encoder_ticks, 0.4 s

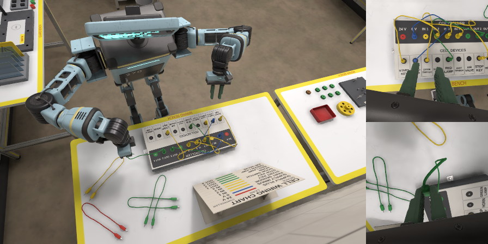R joints 135 41 -97 94 -81 89 -29, 556 -215 197, 9 1 -100, -99 14 -8, 12. L joints 138 65 -82 123 -85 87 -141, 474 266 282, 40 -15 -90, -35 -94 0, 28. Torso joints 381. Base. Camera 894 -157 1056, -40 24 -88, 41 91 7
3581,2509,949,3121,1122,3064,1721,12,3618,2783,1119,3442,1081,3041,449,28,381,0,0,2048

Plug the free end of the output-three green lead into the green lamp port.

3583,2493,951,3147,1112,3089,1617,0,3619,2783,1119,3442,1081,3040,449,28,381,0,0,2048
